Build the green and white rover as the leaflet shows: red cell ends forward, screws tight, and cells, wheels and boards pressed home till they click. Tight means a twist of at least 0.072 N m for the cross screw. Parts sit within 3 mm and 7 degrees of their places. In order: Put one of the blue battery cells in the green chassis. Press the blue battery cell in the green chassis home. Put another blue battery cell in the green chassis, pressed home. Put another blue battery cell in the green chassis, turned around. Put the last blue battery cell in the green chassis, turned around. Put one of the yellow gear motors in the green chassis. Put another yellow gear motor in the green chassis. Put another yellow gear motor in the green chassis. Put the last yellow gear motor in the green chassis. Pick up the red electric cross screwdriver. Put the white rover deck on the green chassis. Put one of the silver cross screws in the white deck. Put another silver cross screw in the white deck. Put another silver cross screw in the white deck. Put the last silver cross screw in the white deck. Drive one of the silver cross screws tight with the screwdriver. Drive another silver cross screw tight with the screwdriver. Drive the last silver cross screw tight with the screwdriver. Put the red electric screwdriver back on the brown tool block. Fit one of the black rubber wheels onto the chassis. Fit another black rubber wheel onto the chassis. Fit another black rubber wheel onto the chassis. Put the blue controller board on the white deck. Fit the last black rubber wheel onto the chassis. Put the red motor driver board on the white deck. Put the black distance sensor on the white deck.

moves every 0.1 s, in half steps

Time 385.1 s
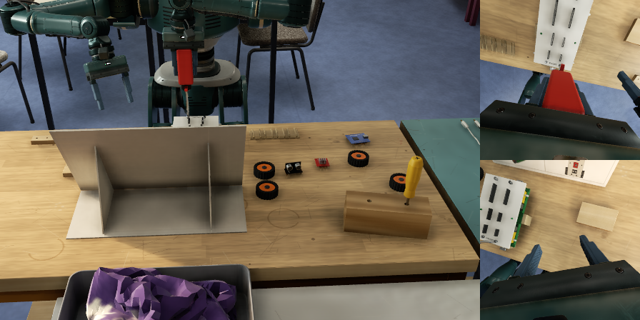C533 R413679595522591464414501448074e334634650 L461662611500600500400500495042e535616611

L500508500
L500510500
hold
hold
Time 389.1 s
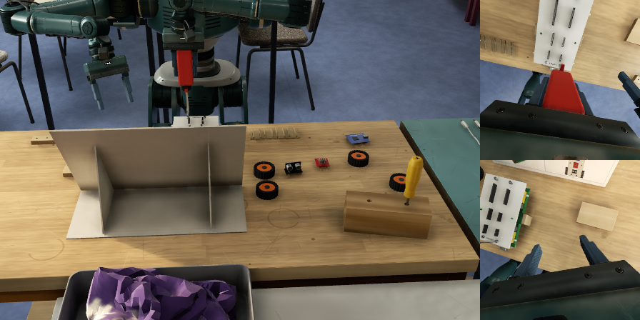C533 R413679595522591464414501448074e334634650 L461662611500600500400500495042e535616611

hold
hold
hold
hold
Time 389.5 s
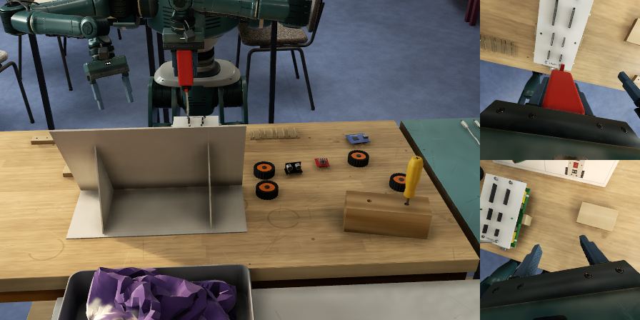C533 R413679595522591464414501448074e334634650 L461662611500600500400500495042e535616611

hold
hold
hold
hold
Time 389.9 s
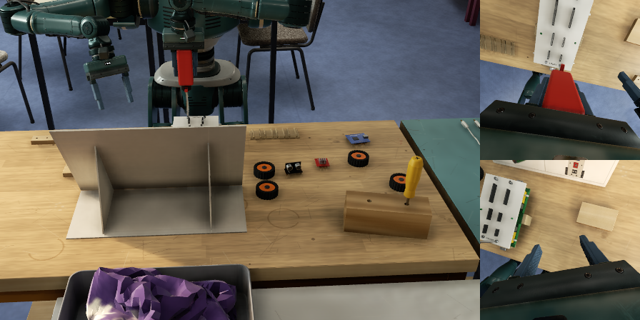C533 R413679595522591464414501448074e334634650 L461662611500600500400500495042e535616611

hold
hold
hold
hold
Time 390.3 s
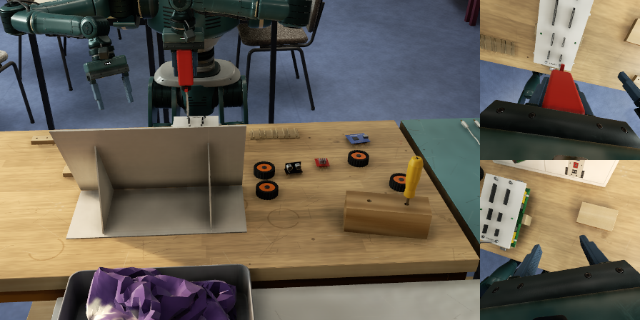C533 R413679595522591464414501448074e334634650 L461662611500600500400500495042e535616611

hold
hold
hold
hold
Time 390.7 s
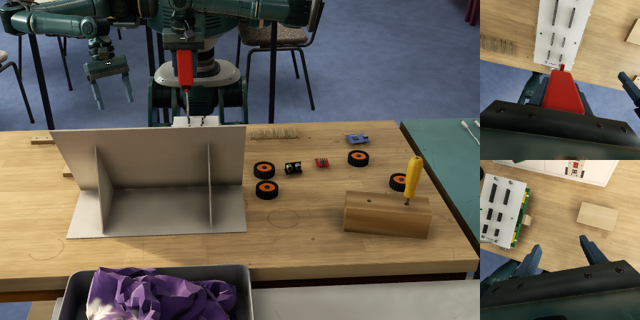C533 R413679595522591464414501448074e334634649 L461662611500600500400500495042e535616611

hold
hold
hold
hold
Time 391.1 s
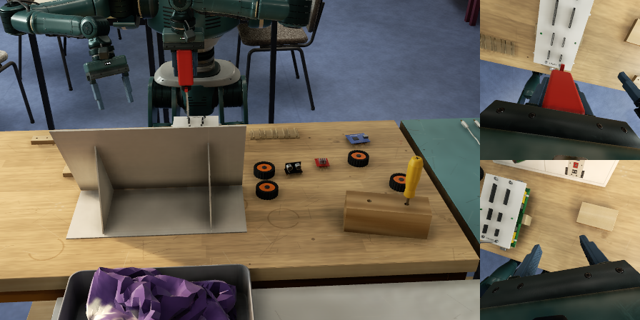C533 R413679595522591464414501448074e334634649 L461662611500600499400500495042e535616611

hold
L500510500
hold
hold
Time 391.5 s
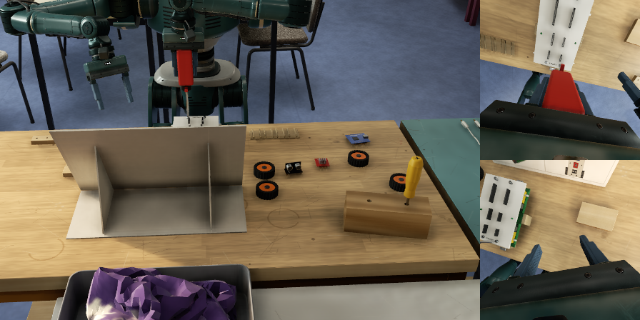C533 R413679595522591464414501448074e334634649 L461662611500600500400500494042e535616611

hold
hold
hold
hold
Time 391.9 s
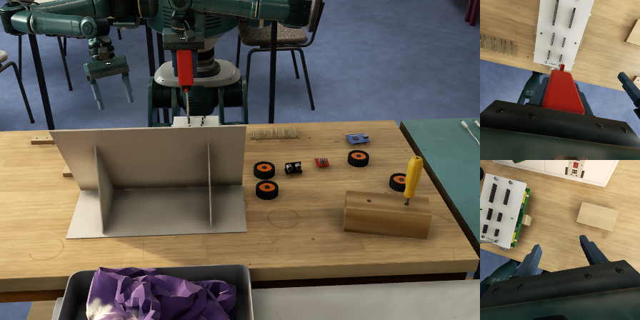C533 R413679595522591464414501448074e334634649 L461662611500600500400500494042e535616611

hold
hold
hold
hold
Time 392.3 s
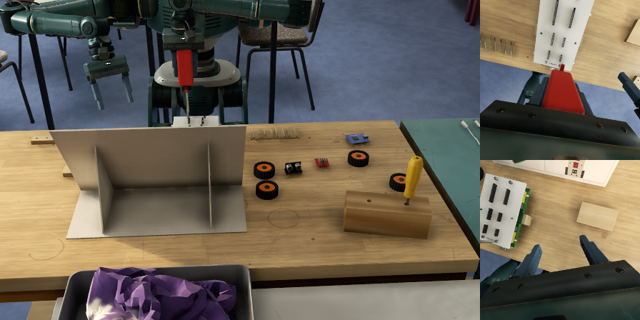C533 R413679595522591464414501448074e334634649 L461662611500600500400500494042e535616611

hold
hold
hold
hold
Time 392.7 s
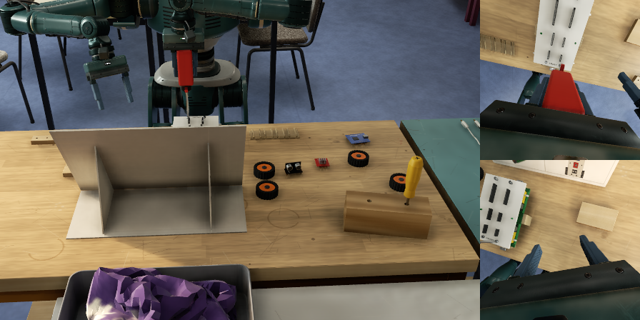C533 R413679595522591464414501448074e334634649 L461662611500600500400500494042e535616611

hold
hold
hold
hold
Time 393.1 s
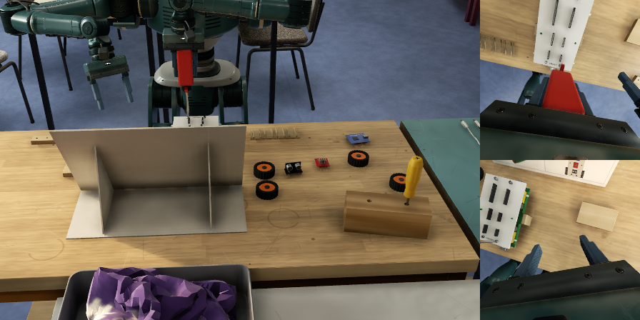C533 R413679595522591464414501448074e334634649 L461662611500600500400500494042e535616611

hold
hold
hold
hold
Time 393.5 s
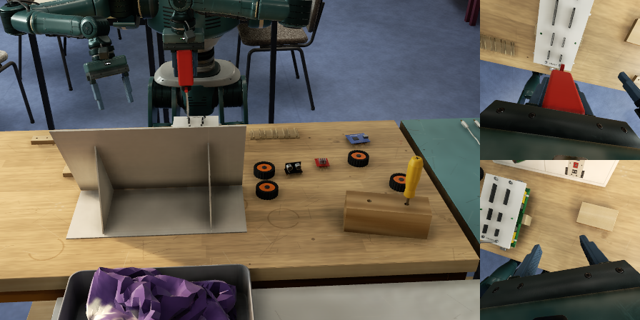C533 R413679595522591464414501448074e334634649 L461662611500600499400500494042e535616611

hold
hold
hold
hold
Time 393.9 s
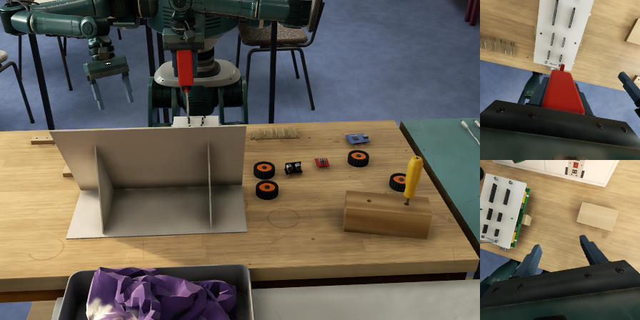C533 R413679595522591464414501448074e334634650 L461662611500600499400500494042e535616611

hold
hold
hold
hold
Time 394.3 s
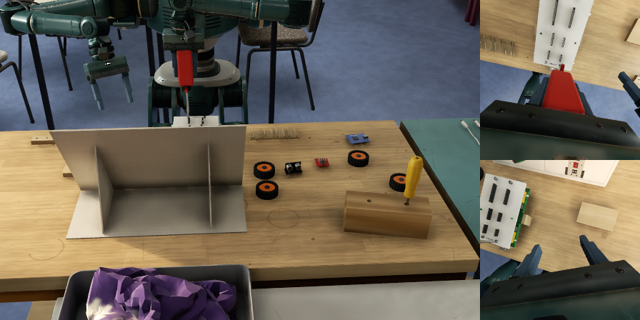C533 R413679595522591464414501448074e334634650 L461662611500600500400500494042e535616611

hold
hold
hold
hold
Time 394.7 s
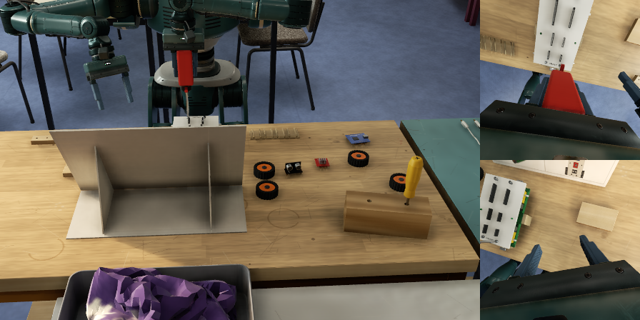C533 R413679595522591464414501448074e334634650 L461663611500600500400500495042e535616611

hold
hold
hold
hold
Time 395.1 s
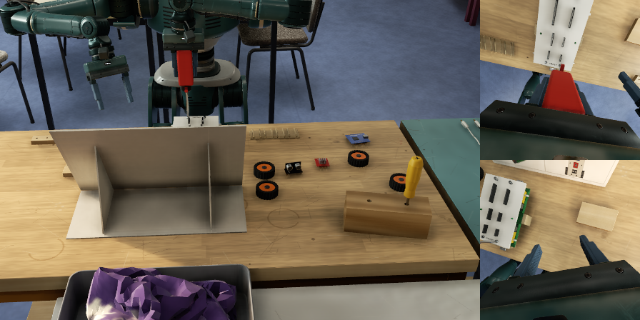C533 R413679595522591464414501448074e334634650 L461663611500600499400500495042e535616611

hold
hold
hold
hold
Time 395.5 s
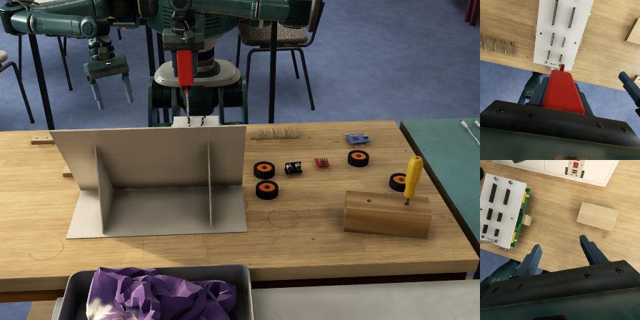C533 R413679595522591464414501448074e334634650 L461663611500600499400500495042e535616611

hold
R500500500500500502497 L500502500
L500496500
R500500498500500500497 L502486500
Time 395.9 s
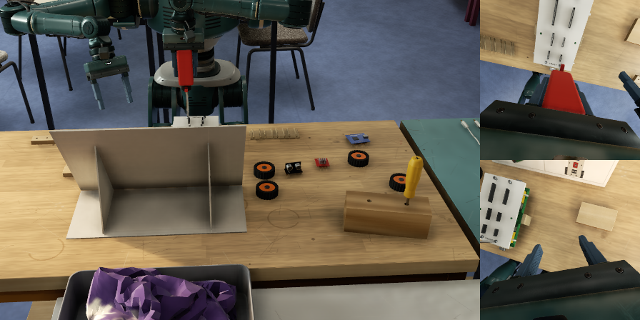C533 R413679595522591464414500448069e334634649 L461662611500600500400500495042e535616611

L502476500
R500500500500500500497 L502472490
L500476476
R500502500500500500497 L501486458
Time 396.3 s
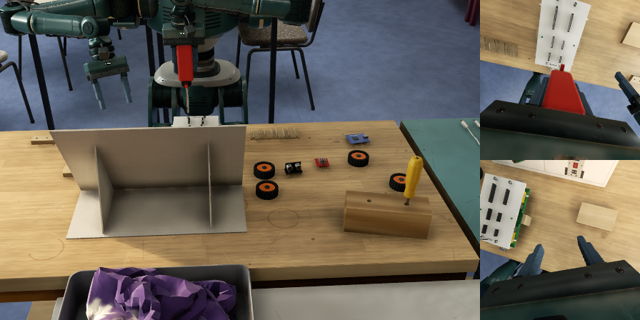C533 R413679594522591464414500448063e334634649 L461658607500600500400500495042e535614611

L502494443
R500500500500500500497 L503498436
L502498433
R500500500500500500497 L502498431
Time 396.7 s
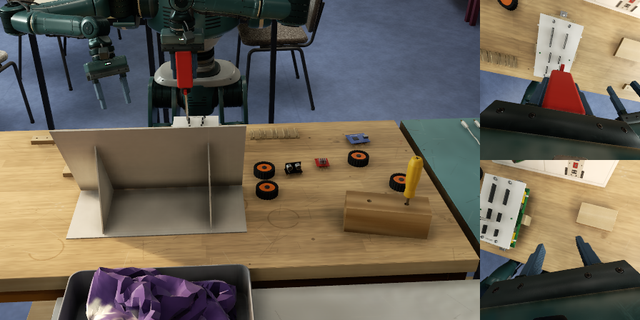C533 R413679594522591464414500448057e334634649 L462657594500600500400500495042e534615611

L504498430
R500500500500500500497 L504498432
L504498434
R500500502500500500497 L503498436
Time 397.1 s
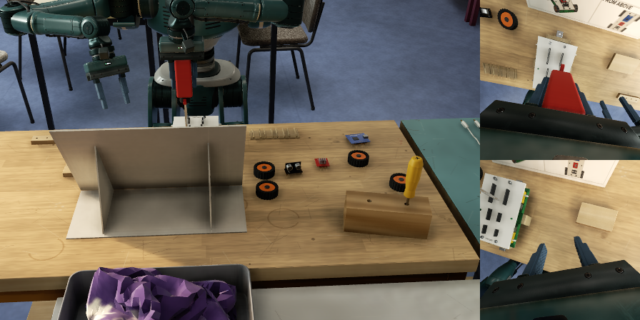C533 R413679594522591464414500449051e334634649 L463657579500600500400500495042e530616610

L503496438
R500500500500500500497 L504496446
L502498454
R500500500500500500497 L502500464
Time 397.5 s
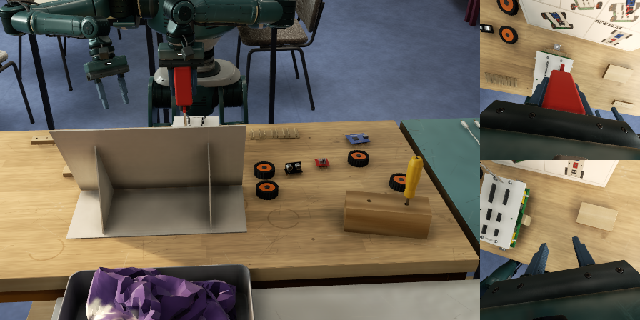C533 R413679594522591464414500449045e334634649 L463657568500600500400500495042e525616610

L503504474
R500500500500500500497 L500506486
L499506496
R500500500500500500497
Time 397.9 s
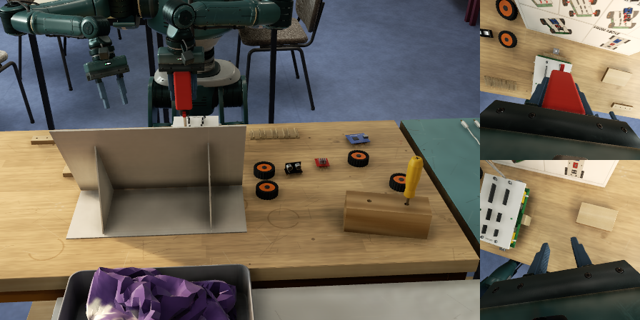C533 R413679594522591464414500449039e334634649 L463659566500600500400500495042e523616609

hold
R500500502500500500497
hold
R500500500500500500497
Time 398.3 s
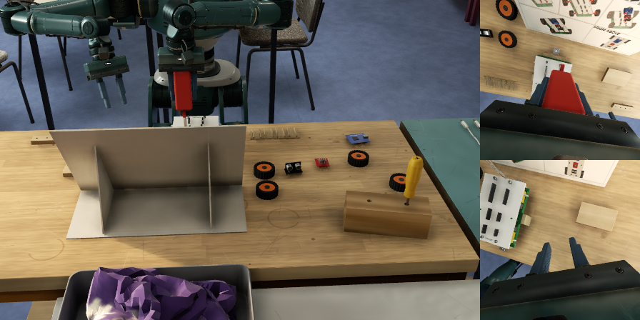C533 R413679595522591464414500449033e334634649 L463659566500600500400500495042e523616609

hold
R500500500500500500497
hold
R500500500500500500497
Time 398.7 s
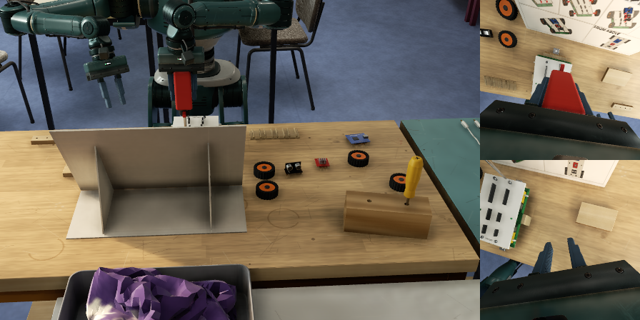C533 R413679594522591464414500449027e334634649 L463659566500600500400500495042e523616609

hold
R500500500500500500497
hold
R500500502500500500497
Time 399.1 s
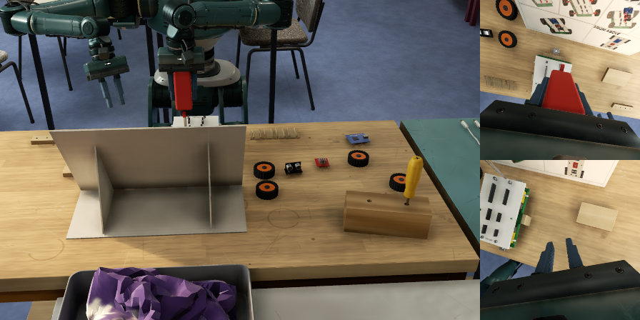C533 R413679594522591464414500449021e334634649 L463659566500600500400500495042e523616609

hold
R500500500500500500497
hold
R502500500500500500497
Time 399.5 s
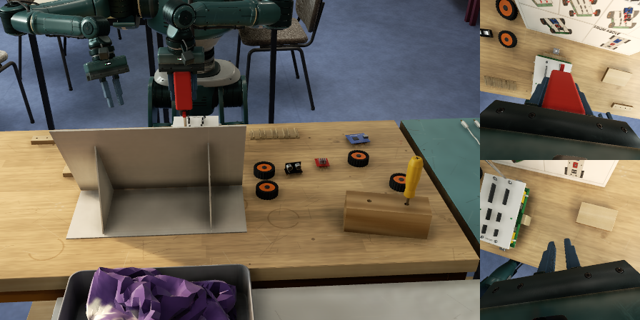C533 R413679594522591464414500449015e334634649 L463659566500600500400500495042e523616609

hold
R500500500500500500497
hold
R500500500500500500497
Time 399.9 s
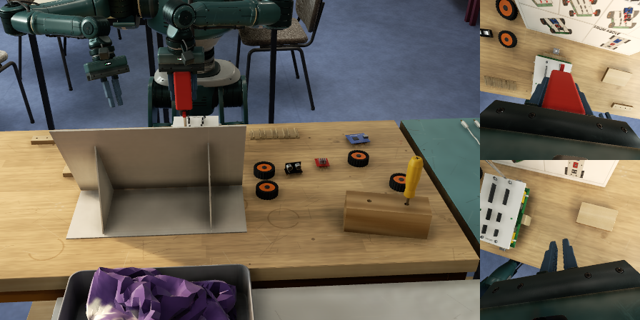C533 R413679594522591464414500449008e334634649 L463659566500600500400500495042e523616609

hold
R500500502500500500497
hold
hold
L498498502
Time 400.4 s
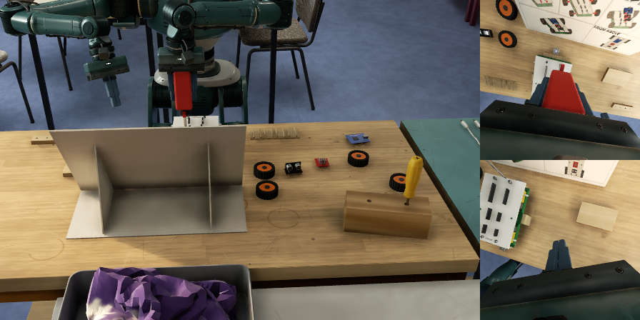C533 R413679595522591464414500449000e334634649 L463659566500600500400500495042e523616609

L496500501
L498502502
L500504502
L500506500
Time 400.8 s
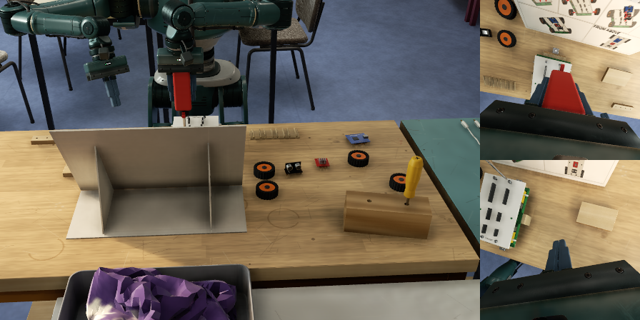C533 R413679595522591464414500449000e334634649 L463660566500600500400500495042e523617609

L500506500
L500504500
L500504500
L500504500
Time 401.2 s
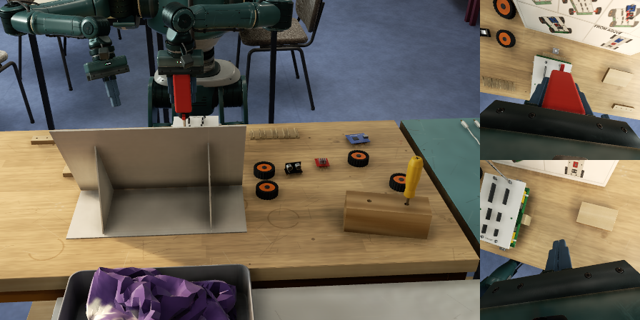C533 R413679595522591464414500449000e334634649 L463661566500600500400500495042e523617609

hold
L500500500
L500502500
hold
L500504500
L500506500
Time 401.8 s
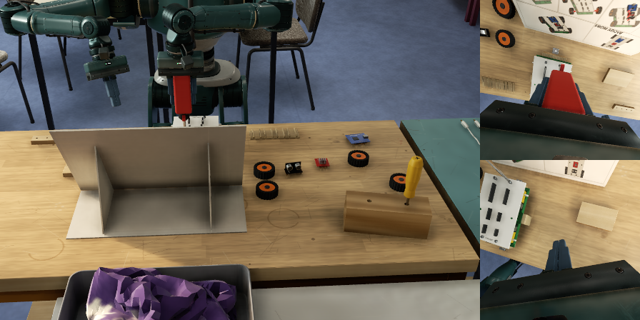C533 R413679595522591464414500449000e334634649 L463662566500600500400500495042e523618609

hold
L498508500
R500500498
L500508500
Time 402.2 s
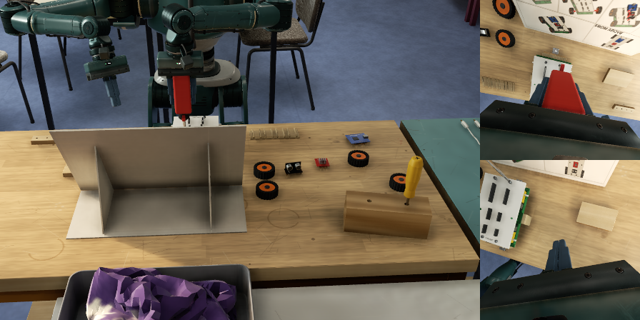C533 R413679595522591464414500449000e334634649 L463662566500600500400500495042e523618609

L500508500
hold
hold
L498510500
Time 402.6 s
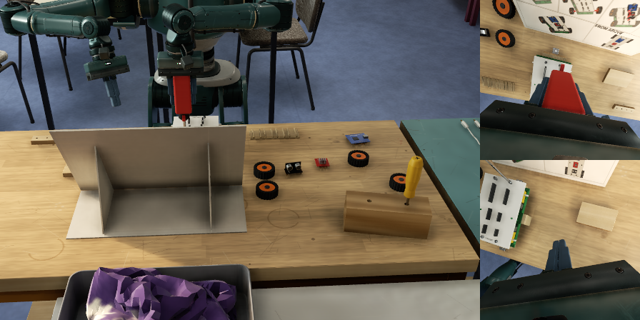C533 R413679595522591464414500449000e334634649 L463662566500600500400500495042e523618609

hold
hold
hold
L500510500
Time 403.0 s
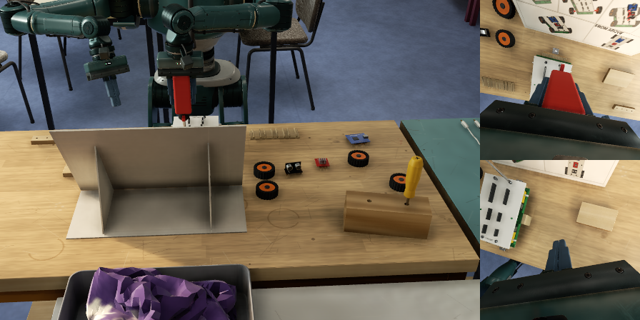C533 R413679595522591464414500449000e334634649 L463662566500600500400500495042e523618609

hold
hold
L500510500
hold
